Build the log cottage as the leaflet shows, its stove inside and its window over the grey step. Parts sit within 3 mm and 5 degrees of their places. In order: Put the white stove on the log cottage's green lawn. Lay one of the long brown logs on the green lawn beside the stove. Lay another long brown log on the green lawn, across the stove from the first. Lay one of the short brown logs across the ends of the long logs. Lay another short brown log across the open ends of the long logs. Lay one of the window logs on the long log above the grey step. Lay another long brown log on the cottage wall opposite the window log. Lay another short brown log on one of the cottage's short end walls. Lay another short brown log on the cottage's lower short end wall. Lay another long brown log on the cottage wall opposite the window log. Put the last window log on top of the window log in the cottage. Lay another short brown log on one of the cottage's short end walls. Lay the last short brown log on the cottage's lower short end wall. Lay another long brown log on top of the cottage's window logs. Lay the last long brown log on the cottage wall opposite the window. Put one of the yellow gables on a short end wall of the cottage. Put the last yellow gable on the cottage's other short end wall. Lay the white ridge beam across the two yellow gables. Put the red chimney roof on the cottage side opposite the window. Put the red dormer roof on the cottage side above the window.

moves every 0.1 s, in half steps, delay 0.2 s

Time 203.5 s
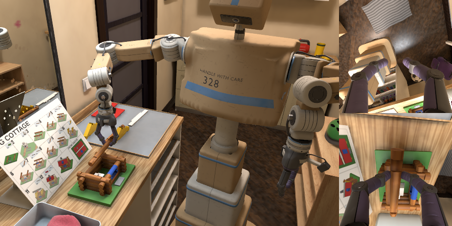C528 R436680506499600496596500471016t500484646i500517646e432595558 L588646409500600500432500426029t500523646i500478647e639566417

R528524469e507502451
R512516488e505504474
hold
hold
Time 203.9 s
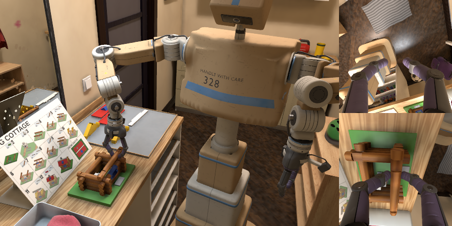C528 R447684491497600495596502472016t500484646i500517646e433594541 L589646408500600500432500426029t500523646i500478647e639566417

hold
hold
hold
hold
R501496504
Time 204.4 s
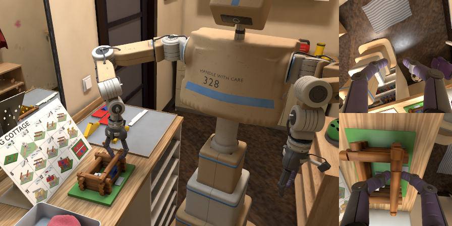C528 R447685491497600495596501472016t500484646i500517646e433595540 L588646409500600500432500426029t500523646i500478647e639566417

hold
hold
hold
R502504502496498501500
R504510503491498502500
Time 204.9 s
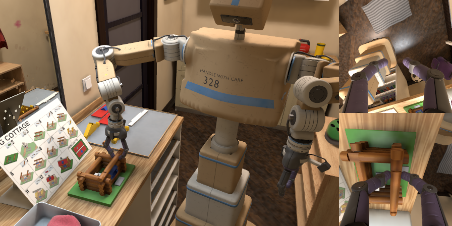C528 R447685491497600495596501472016t500484646i500517646e432594541 L588646409500600500432500426029t500523646i500478647e639566417

R504512503491500502500
R502512502
R502512502
R502510500
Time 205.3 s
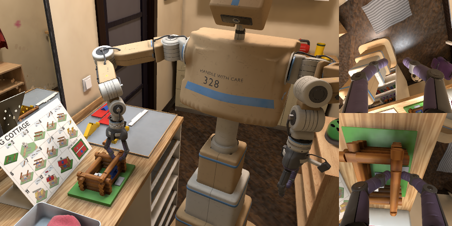C528 R448687491496599491596501473016t500484646i500517646e432596543 L588646409500600500432500426029t500523646i500478647e639566417

hold
R502500502
hold
hold
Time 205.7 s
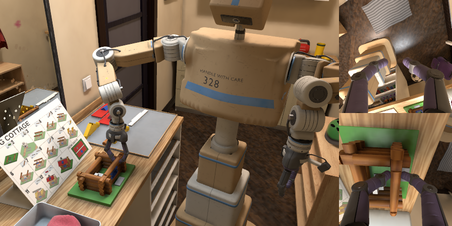C528 R447689491496599490596501473016t500484646i500517646e433597543 L588646409500600500432500426029t500523646i500478647e639566417

Rt500510496i500485494
Rt500504499i500495499
Rt500499500i500501500
Rt500497500i500503500
Rt500497500i500503500
hold
